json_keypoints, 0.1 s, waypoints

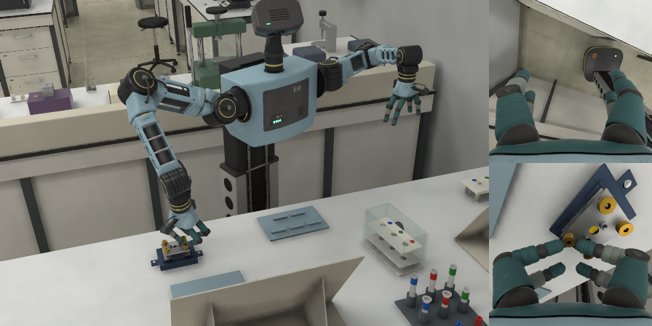R 245 -481 53, -4 13 -99, -92 -38 -1, 14, tips 19 -15 109, 19 15 109, -19 15 109, -19 -15 109. L 279 402 211, 0 0 -100, 0 -100 0, 112, tips 19 66 131, 19 -66 131, -19 -66 131, -19 66 131. Base. Camera 1361 -1053 988, -72 50 -48, 59 81 -4
{"right": {"points": [250.8, -496.4, 171.7, 261.2, -474.0, 53.0, 229.7, -487.1, 52.7], "thumb": [18.6, -15.4, 109.4], "index": [18.6, 15.0, 109.3], "middle": [-18.6, 15.1, 108.8], "ring": [-18.6, -15.1, 109.1]}, "left": {"points": [278.8, 402.1, 331.1, 278.6, 336.4, 211.0, 278.6, 468.1, 211.1], "thumb": [18.6, 66.1, 131.0], "index": [18.6, -66.1, 131.0], "middle": [-18.6, -66.1, 131.0], "ring": [-18.6, 66.1, 131.0]}, "base": [0.0, 0.0, 0.000]}

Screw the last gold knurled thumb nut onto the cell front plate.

{"right": {"points": [249.7, -498.7, 172.2, 239.2, -477.3, 53.3, 229.3, -510.1, 53.2], "thumb": [18.6, -15.3, 109.4], "index": [18.6, 14.9, 109.4], "middle": [-18.6, 14.4, 108.9], "ring": [-18.6, -14.8, 109.1]}, "left": {"points": [279.1, 402.1, 331.0, 279.0, 336.4, 210.9, 278.9, 468.1, 211.1]}, "base": [-0.1, 0.0, 0.000]}
